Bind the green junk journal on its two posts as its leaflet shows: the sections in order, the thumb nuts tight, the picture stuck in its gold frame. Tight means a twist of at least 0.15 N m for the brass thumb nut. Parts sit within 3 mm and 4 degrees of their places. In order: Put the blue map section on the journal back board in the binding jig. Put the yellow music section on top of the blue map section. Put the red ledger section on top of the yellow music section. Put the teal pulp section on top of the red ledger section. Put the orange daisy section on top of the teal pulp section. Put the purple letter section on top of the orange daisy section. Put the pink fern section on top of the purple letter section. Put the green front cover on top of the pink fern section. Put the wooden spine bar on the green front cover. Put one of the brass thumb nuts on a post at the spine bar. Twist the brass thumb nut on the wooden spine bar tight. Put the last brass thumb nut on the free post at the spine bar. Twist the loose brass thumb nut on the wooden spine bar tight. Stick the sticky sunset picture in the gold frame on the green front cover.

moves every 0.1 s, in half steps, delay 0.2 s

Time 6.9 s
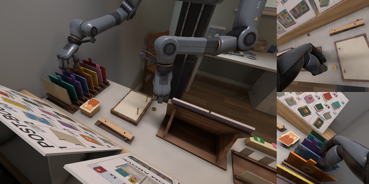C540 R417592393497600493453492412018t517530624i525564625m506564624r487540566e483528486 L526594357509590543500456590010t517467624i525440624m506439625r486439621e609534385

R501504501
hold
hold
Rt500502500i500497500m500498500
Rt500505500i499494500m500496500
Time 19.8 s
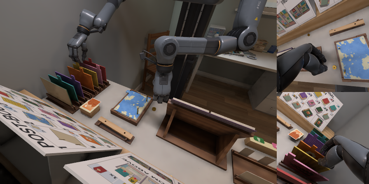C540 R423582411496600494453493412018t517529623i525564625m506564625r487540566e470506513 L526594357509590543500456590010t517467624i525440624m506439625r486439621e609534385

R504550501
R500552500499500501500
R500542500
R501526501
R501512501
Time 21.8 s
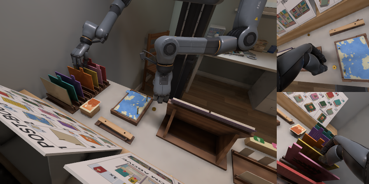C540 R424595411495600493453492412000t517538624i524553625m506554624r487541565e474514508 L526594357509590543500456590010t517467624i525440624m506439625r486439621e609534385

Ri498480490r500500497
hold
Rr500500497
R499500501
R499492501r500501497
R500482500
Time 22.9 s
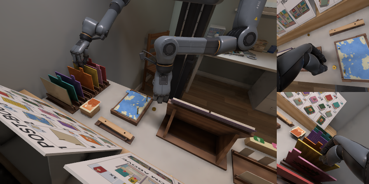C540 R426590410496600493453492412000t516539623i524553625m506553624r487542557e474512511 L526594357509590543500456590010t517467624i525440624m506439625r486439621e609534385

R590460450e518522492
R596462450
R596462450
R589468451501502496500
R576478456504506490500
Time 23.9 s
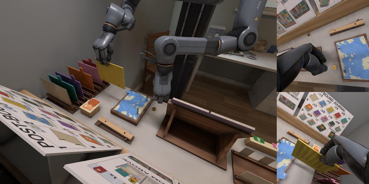C540 R465573388506600497444501417000t516539623i524553625m506553624r486542557e484525500 L526594357509590543500456590010t517467624i525440624m506439625r486439621e609534385

R505516491510528466500
R505518491510530468500
R505520491510530468500
R505520494510528466500
R507520495510528466500
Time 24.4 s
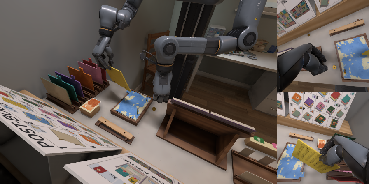C540 R468577385537593499429528436000t517539623i524553625m506553624r486543557e486529490 L526594357509590543500456590010t517467624i525440624m506439625r486439621e609534385

R508520497510530468500
R510520498510530468500
R511520497510528468500
R511522497511528467500
R511522500510528466500
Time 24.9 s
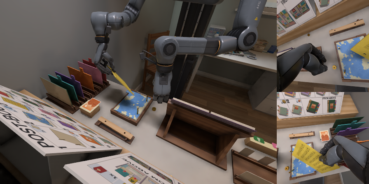C540 R471582383563577493427556460000t517539623i524553625m506553623r486543557e490532483 L526594357509590543500456590010t517467624i525440624m506439625r486439621e609534385

R514522499509528467500i498478489m500486492
R517522499510528468500
R517520499510530468500
R518520501510530466500
R521522501510528466500
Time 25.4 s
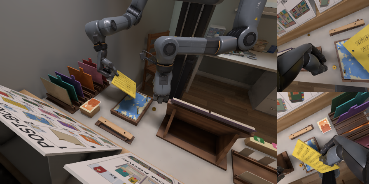C540 R476588382581555480442580484000t517539623i524553625m506553624r486543557e494533477 L526594357509590543500456590010t517467624i525440624m506439625r486439621e609534385

R521522501510528468500
R521522501510526471500
R524524498507522474500e511504497
R528526493505516480500e501502501
R527526492502510489500e496498502
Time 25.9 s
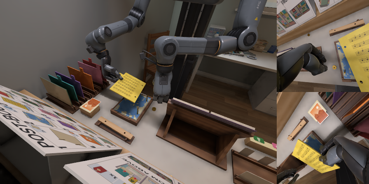C540 R481593382586532461467594506000t517539623i524553625m506553624r486543557e499535474 L526594357509590543500456590010t517467624i525440624m506439625r486439621e609534385

R524522489501506496500e499498499
R518518492
R514512494
R507506495500500500500
hold
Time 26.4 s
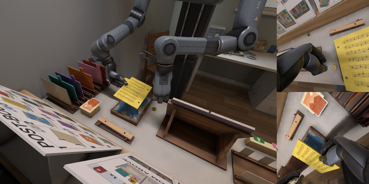C540 R488599379585524454478597511000t517539623i524553625m506553624r486543557e499535473 L526594357509590543500456590010t517467624i525440624m506439625r486439621e609534385

hold
hold
R501506501501502501500
R500514503500504503500
R500522503499504504500
R500524500499504504500
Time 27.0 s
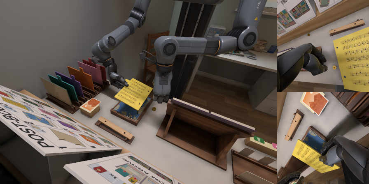C540 R489600379585525454478597511000t517539623i524553625m506553624r486543557e500535473 L526594357509590543500456590010t517467624i525440624m506439625r486439621e609534385

R500522500
R500516500t507534482i498477488m500487493e490498499
R500512500
R497510500
R500506500
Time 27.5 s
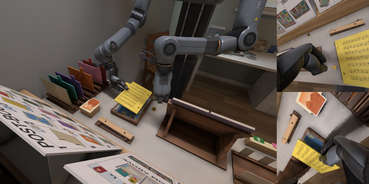C540 R489606379583526451476596511000t517539623i524552625m506553624r486543557e500535473 L526594357509590543500456590010t517467624i525440624m506439625r486439621e609534385

hold
hold
R500504500500500503500
R501512499503500506500
R501522499505500507500
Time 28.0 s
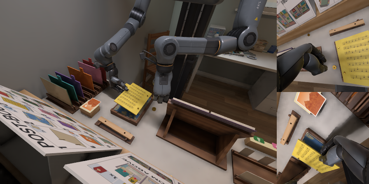C540 R489608379583527451475596511000t517539623i524552625m506553624r486543557e499535472 L526594357509590543500456590010t517467624i525440624m506439625r486439621e609534385

R500528500505500510500
R500528500508500512500
R499522501509502514500e494498500
R499512501506502514500e495498506
R501504501505500513500e500500506
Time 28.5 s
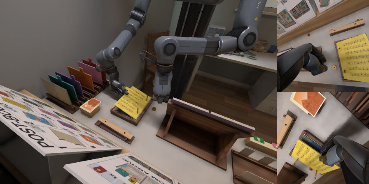C540 R489614378580537453467593516000t517539623i524553625m506553624r486543557e500535470 L526594357509590543500456590010t517467624i525440624m506439625r486439621e609534385

Re503502503
hold
hold
hold
R500500500t503518493i499487495m500493497
Rt501500500i500499500m500499500
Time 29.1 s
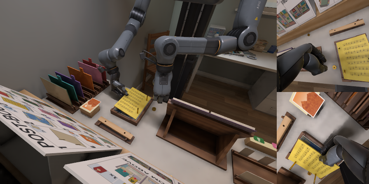C540 R488616379578543454461590519000t517539623i524553625m506553624r486543557e499535471 L526594357509590543500456590010t517467624i525440624m506439625r486439621e609534385

R499500501t500499500i500501500m500501500
Rt500499499i500501499m500501499
Rt500499499i500502499m500502499
Rt500498500i500502500m500502500
Rt500492501i501511500m500509500r500498504
Rt500493501i501509500m500507500r500497506
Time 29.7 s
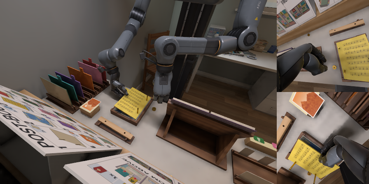C540 R488616379578543454461590519004t517536623i524556625m506556624r486543557e499535471 L526594357509590543500456590010t517467624i525440624m506439625r486439621e609534385

Rt500496500i501505499m500505500r500498507
Rt500499500m500504501r500499505
R499502501r500500504
R493502505m500504501
R485498508m500505501
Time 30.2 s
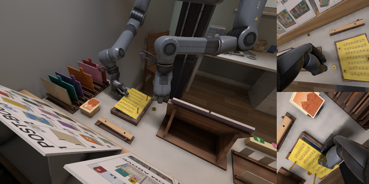C540 R488615379578543454461590519017t517530623i525564624m506562624r487540565e499535471 L526594357509590543500456590010t517467624i525440624m506439625r486439621e609534385

R478492512500496503500
R472476515498490509500m500504501
R471456514496484516500m500499500
R471440517494476521500m500498500
R471432522493468529500
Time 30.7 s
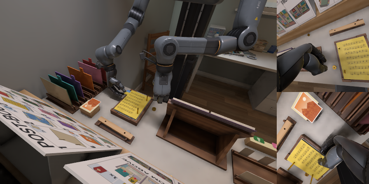C540 R483612382578546458456588516019t517530623i525564624m506567625r487540566e497534474 L526594357509590543500456590010t517467624i525440624m506439625r486439621e609534385

R470438527491464533500
R469448528491462533500m500499500
R467458530491462533500
R469464531490460534500
R467466532490460534500
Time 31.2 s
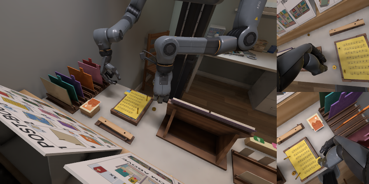C540 R474597389571566477431572492018t517530623i525564624m506564625r487540566e491532485 L526594357509590543500456590010t517467624i525440624m506439625r486439621e609534385

R469464531490462534500
R470464532491462536500e472472551
R469464534491462536500
R466468534490462534500
R465472538490460534500
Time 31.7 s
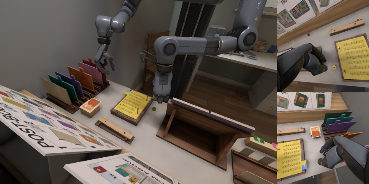C540 R465587398550586493420544459018t517530623i525564624m506564625r487540566e485526498 L526594357509590543500456590010t517467624i525440624m506439625r486439621e609534385

R458478546490462534500
R451486553490462534500
R449492559490462534500
R447498563490462534500
R446502562493466531500
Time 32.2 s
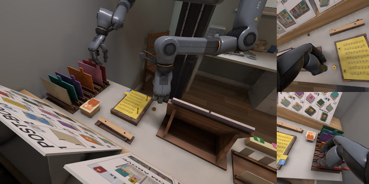C540 R452582411521598498432513428018t517530623i525564624m506564625r487540566e480516514 L526594357509590543500456590010t517467624i525440624m506439625r486439621e609534385

R448504553493474526500
R459504538495482517500
R471504525498488511500
R484504515
R495502506499498501500
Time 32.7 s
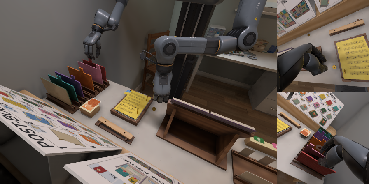C540 R439582424498600494452494413018t517530623i525564624m506564625r487540566e480504526 L526594357509590543500456590010t517467624i525440624m506439625r486439621e609534385

hold
hold
R501518499
R501536499
R501550499
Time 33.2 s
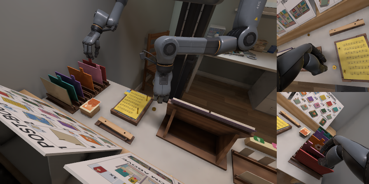C540 R437583425496600493453492412018t517530623i525564624m506564625r487540566e479502527 L526594357509590543500456590010t517467624i525440624m506439625r486439621e609534385

R501552499
R501542499
R501526499
R500512500
Rr500500501
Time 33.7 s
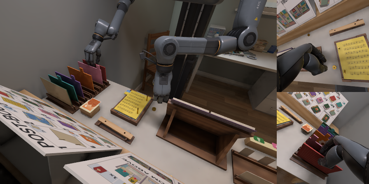C540 R437595425497600494453493412018t517530623i525564624m506564625r487540566e482510523 L526594357509590543500456590010t517467624i525440624m506439625r486439621e609534385

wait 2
Rt500502500i500499500m500497500
Rt500504500i500496500m500495500
Rt500504500m500495500
Rt500504500i500496500m500495500
Rt500504500i500496500m500495500
